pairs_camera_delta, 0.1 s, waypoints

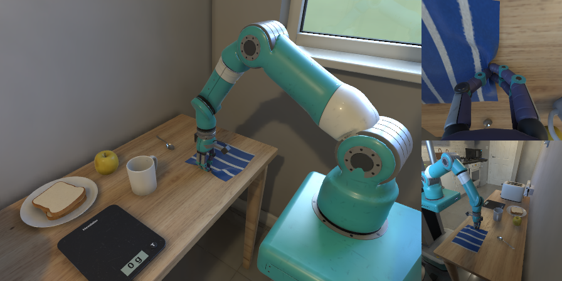R -14 88 887, 0 84 54, -59 43 -68, 0, tips 0 -7 122, 10 3 124, -10 3 124. Camera 564, 0 -84 -54

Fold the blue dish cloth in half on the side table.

position x=+1 y=+3 z=+2 rotation rx=-0.3 ry=+0.1 rz=-0.3 grip=+1 thumb thumb_x=+0 thumb_y=+11 thumb_z=-5 index index_x=+0 index_y=-8 index_z=-4 middle middle_x=+0 middle_y=-8 middle_z=-4
